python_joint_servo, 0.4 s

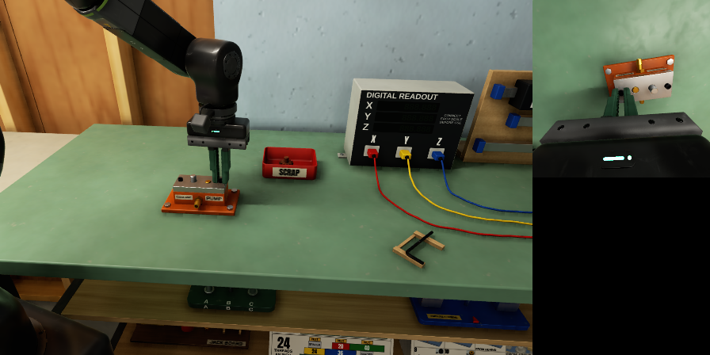R joints 12 31 94 0 56 154, 481 -155 66, -1 1 -100, -24 97 1, 9. Torso joints 439. Camera -69 -455 415, 82 30 -49, 35 -94 2
arm.servo_j([0.207, 0.535, 1.635, 0.003, 0.981, 2.691])
arm.gripper.move(0.009)
torso.move(0.439)

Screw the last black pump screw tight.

arm.servo_j([0.207, 0.535, 1.635, 0.003, 0.983, 2.691])
arm.gripper.move(0.017)
